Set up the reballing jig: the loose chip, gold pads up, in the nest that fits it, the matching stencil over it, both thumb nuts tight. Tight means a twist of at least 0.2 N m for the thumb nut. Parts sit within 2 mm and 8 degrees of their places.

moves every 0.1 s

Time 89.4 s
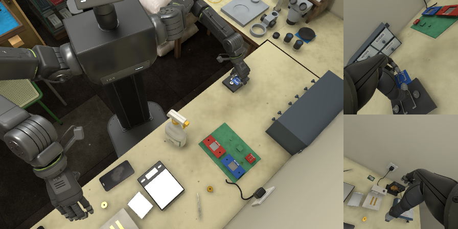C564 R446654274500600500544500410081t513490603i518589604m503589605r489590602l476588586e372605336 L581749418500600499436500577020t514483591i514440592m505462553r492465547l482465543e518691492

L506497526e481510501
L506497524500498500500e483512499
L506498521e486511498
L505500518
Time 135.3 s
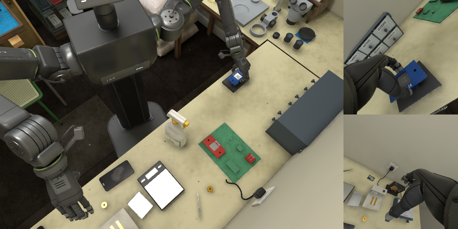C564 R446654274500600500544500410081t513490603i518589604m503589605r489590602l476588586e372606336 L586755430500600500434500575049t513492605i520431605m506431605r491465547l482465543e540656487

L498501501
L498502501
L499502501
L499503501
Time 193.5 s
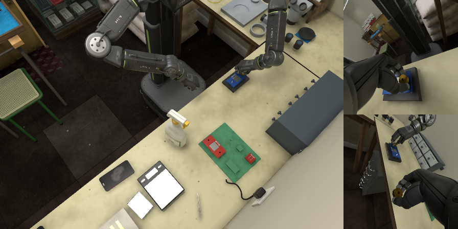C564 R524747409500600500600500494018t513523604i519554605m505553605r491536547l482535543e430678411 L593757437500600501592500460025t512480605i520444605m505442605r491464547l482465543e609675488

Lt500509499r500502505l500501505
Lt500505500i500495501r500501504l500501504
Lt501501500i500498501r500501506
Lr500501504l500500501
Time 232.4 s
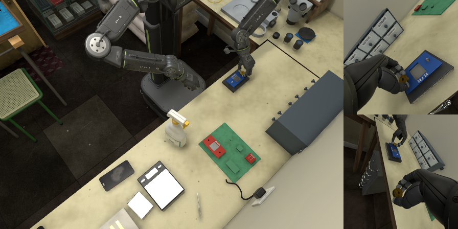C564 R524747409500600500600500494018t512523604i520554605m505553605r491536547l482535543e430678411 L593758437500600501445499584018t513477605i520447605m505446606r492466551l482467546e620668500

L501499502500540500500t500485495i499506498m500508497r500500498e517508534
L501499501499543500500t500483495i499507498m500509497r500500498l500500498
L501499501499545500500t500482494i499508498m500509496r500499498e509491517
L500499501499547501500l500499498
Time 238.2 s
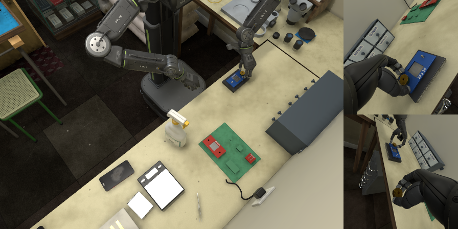C564 R524747409500600500600500494018t513523604i520554605m505553605r491536547l482535543e430678411 L593758437499600501453499588037t512485604i520437605m505436605r492466555l482467550e622668503

L499499501499451499500e485521479
L499499501499457499500e483512476
L499499501499463499500e481501473
L499499500499474499500e484496477
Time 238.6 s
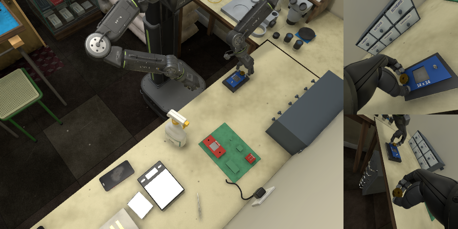C564 R524747409500600500600500494018t513523604i520554605m505553605r491536547l482535543e430678411 L593758437500600501415499552037t512485604i520437605m505436605r492466555l482467550e617672496

hold
hold
hold
L501499501500499500500
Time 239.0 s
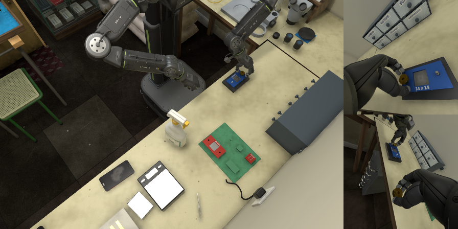C564 R524747409500600500600500494018t513523604i520554605m505553605r491536547l482535543e430678411 L593758437500600500409500541037t512485604i520437605m505436605r492466555l482467550e614671492

hold
hold
L500500501500501500500t500499500i500501500m500501500e499497498
Lt500495500i500505500m500505500
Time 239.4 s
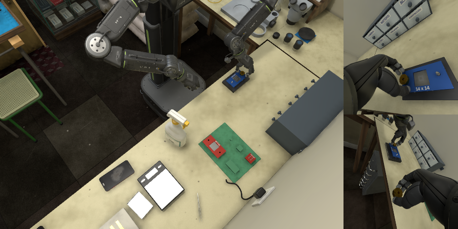C564 R524747409500600500600500494018t513523604i520554605m505553605r491536547l482535543e430678411 L593758437500600501409500541036t512485604i520437605m505436605r492466555l482467550e614671492

L500500500499502500500e498494497
L500500500499502500500t500495500i500505500m500504500
L500500500500503500500t500496500i500505500m500504500
L500500501500504500500t500496500i500505500m500504500
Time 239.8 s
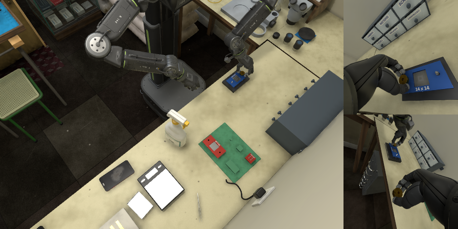C564 R524747409500600500600500494018t513523604i520554605m505553605r491536547l482535543e430678411 L593758436500600500410500543027t512481604i520442605m505441605r492466555l482467550e614670491

L500500501500505500500t500496500i500505500m500504500
L500500501500506500500t500501500i499505500m500505500
L500499502500511500500t500501500i499505500
L500499502500517500500t500496499i499502499m500501499
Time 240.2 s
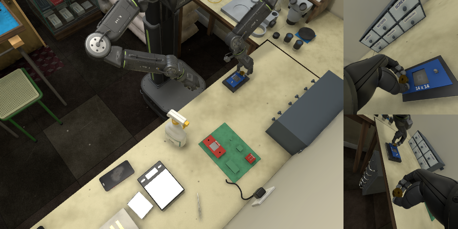C564 R524747409500600500600500494018t513523604i520554605m505553605r491536547l482535543e430678411 L593758436501600500414500550021t513480605i520447606m505445605r492466555l482467550e615669492

L500500502500523501500t501487497i499504498m500503498r500500498l500500499
L499500502500528501500t501481495i499506497m500505497l500500498e514500519
L500499502500532500500t501480494i499508497m500507497r500500497e518509528
L500499501499535500500t500482495l501500498e519511532
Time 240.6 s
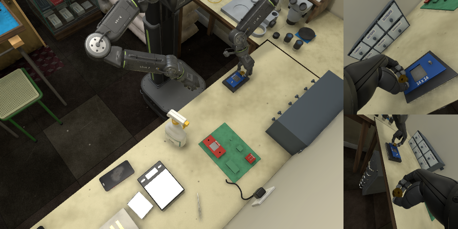C564 R524747409500600500600500494018t513523604i520554605m505553605r491536547l482535543e430679411 L592758437500600501433499574018t513477604i520447605m506445605r492466553l482467548e619669498

L501499501499538500500i499509498r500500498l501500498e518510534
L501499501499541500500r500500498
L501499501500543500500r499500498l500500498e512497524
L500499501500545501500e506485510
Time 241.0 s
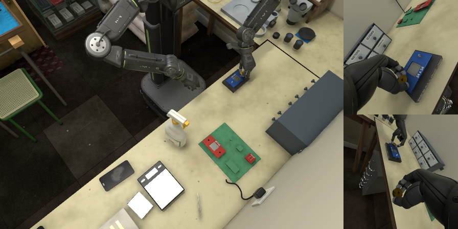C564 R524747409500600500600500494018t513523604i520554605m505553605r491536547l482535543e430678411 L592758437501600501475499597018t513477604i521448605m506446604r492466551l483467546e624670508

L500499501499547501500i498508497r500500498l500500498
L501499501499546501500
L501499501499536500500
L502499500500525500500m499507498r500499498l500499499
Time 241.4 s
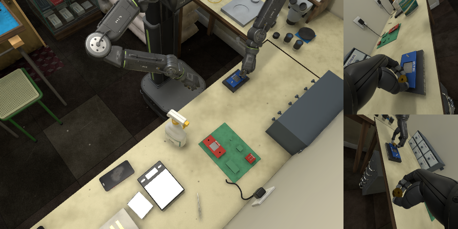C564 R524747409500600500600500494018t513523604i520554605m505553605r491536547l482535543e430678411 L592758437500600500523500597018t513477604i520448605m506446604r492466549l482467545e623661505

L501499500500517500500
Rt502512497m500497499 L502499500500513500500
L501499500499512500500
L501499500499512500500e495497492
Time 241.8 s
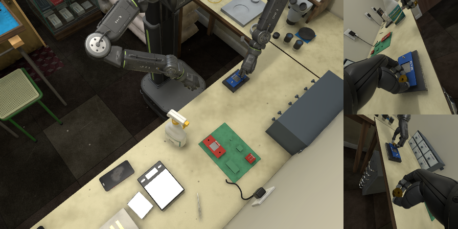C564 R524747409500600500600500494018t513523604i520554605m505553605r491536547l482535543e430678411 L593758437500600500545500589018t515477605i520448605m505446605r492465548l482466544e621657501

L501499500500512500500t498482494m500506498r499499499l500499499e498501496
L501499501501514500500
L501499501501525500500t496482494m500505498
L500499500500536500500e499515497
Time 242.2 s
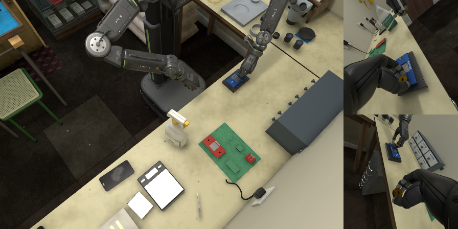C564 R524747409500600500600500494018t513523604i520554605m505553605r491536547l482535543e430678411 L593758437500600500561500579017t515477604i520448605m505446605r491464547l482465543e620657500

L500498500500544500500e500524498
Re501499498 L501499501500546500500e499532499
L502499501500545499500e496535495
L502499501500544499500t494482494e491532490
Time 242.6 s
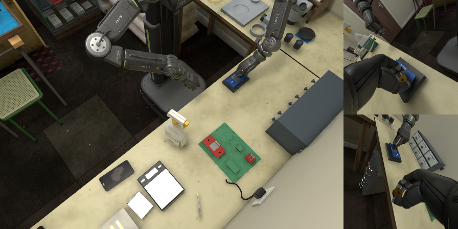C564 R524747409500600500600500494018t513523604i520554605m505553605r491536547l482535543e430678410 L593758437500600500590500543017t516477604i520448605m505446605r491464547l482465543e620666499

L502499501500541499500
L501499501500539500500
L501499501500536500500t494484494m501507497
L500499500500533500500
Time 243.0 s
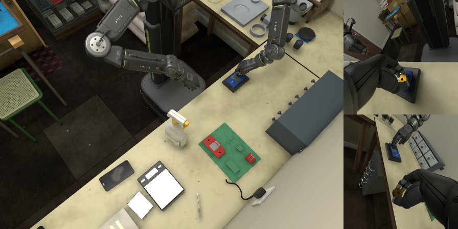C564 R524747409500600500600500494018t513523604i520554605m505553605r491536547l482535543e430677410 L593758437500600500600500490016t515475604i520447605m505445605r491464547l482465543e615673493

L500498500500529500500
L500498500500524500500t493486495m500508497
L500498500500516500500
hold
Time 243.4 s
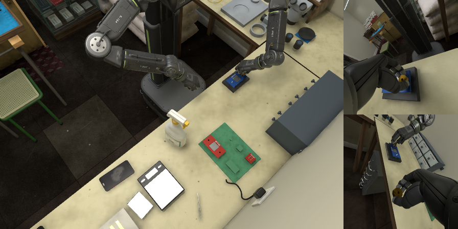C564 R524747409500600500600500494018t513523604i520554605m505553605r491536547l482535543e430677410 L593758437500600500592500462016t516475604i520447605m505445605r491464547l482465543e610675488

Rt500512497 Lt491486495i499509497
hold
hold
Lt495493498i499504499m500504499
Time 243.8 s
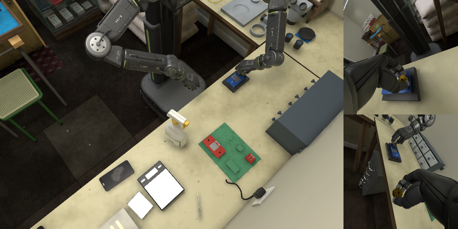C564 R524747409500600500600500494018t512523604i520554605m505553605r491536547l482535543e430677410 L594758437500600500591500459016t516475604i520448605m505445605r491464547l482465543e609675487

L499498500500499499500t501500500i500499500m500501500
L499498500500498499500t500501500i500498500m500499500
L499499500500497500500t499502500i500498500m500498500
L500499501499497500500t498502500i499498500m500498500
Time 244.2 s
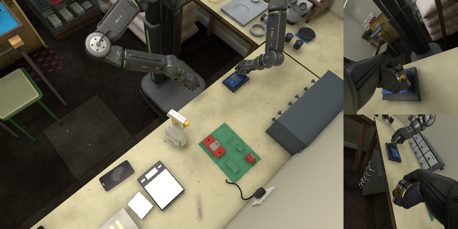C564 R524747409500600500600500494018t512523604i520554605m505553605r491536547l482535543e430677410 L593758437500600501592500461019t517476604i521446605m504444605r491464547l482465543e609675488

L500499501499495500500t499503500i499497500m500497500
L499499501500487500500t498508500i500490500m500494500r500500502l500501503
L499499501500478500500t497507500i500491500m501494500r500501503
L499499501500467500500i500494500r500502506l501502505
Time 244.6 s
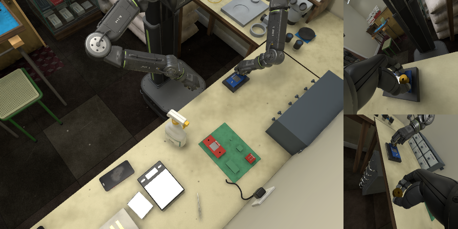C564 R524747409500600500600500494018t512523604i520554605m505553605r491536547l482535543e430677410 L593758437500600500595500470029t515481604i520440605m504439605r491464548l482465544e612674490

L499499501499460500500l500500503
L500499502499454500500r500500503
L500499502499449501500r500500502l500500501
L500499501499444501500l500500501
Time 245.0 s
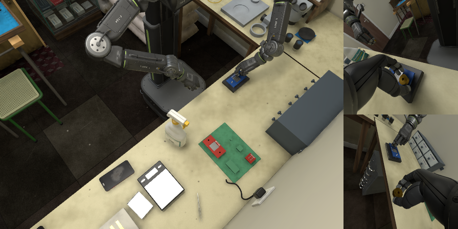C564 R524747409500600500600500494018t512523604i520554605m505553605r491536547l482535543e430677410 L593758437501600500597499526036t513485604i520436605m505436605r491466553l481466548e620670500

L499500501499443501500r500500502
L499499501499454501500l500500501
L499499501499468501500
Rt502512497 L500499501500478500500l501501501
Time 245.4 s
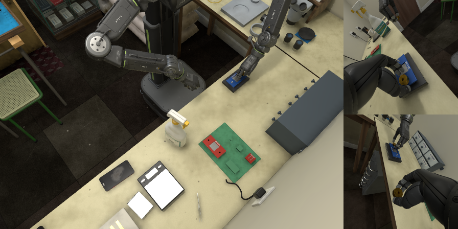C564 R524747409500600500600500494018t512523604i520554605m505553605r491536547l482535543e430677410 L593758437500600500567500574036t513485604i520436605m505436605r491466555l481466549e623662504

L500499501500482500500l501501501
L500499501500483500500
L500499502500484500500
L499499501499484500500
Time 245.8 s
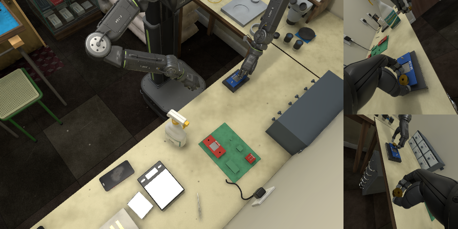C564 R524747409500600500600500494018t513523604i520554605m505553605r491536547l482535543e430677410 L593758437500600500550500587036t513485604i520436605m505436605r491466555l482467550e621657501

L500499500499476500500e496493495
L500499500499461500500e500501500
L501500501501447499500e506516508
L501501504502440499500e510535515
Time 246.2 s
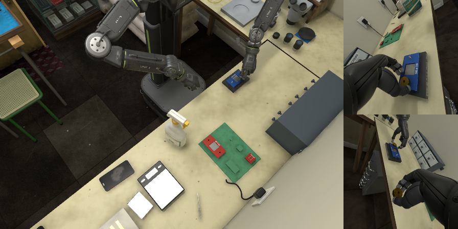C564 R524747409500600500600500494018t513523604i520554605m505553605r491536547l482535543e430677410 L593757435499600498511502599036t513485604i520436605m505436605r491466555l482467550e621656501

L501501506502439500500
L501501505501441500500
L501500503500445500500
L499500502500450499500
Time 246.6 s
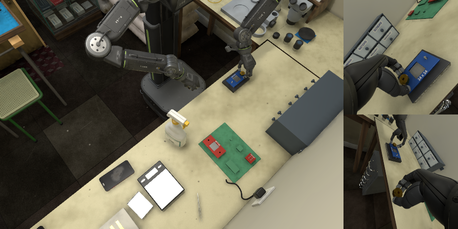C564 R524747409500600500600500494018t513523604i520554605m505553605r491536547l482535543e430678410 L593758437500600500450500587036t513485604i520436605m505436605r491466555l482467550e621669502

L499499501500455499500e484516478
L499499501500461499500e481503473
L499498500499470499500e483495476
L500498500
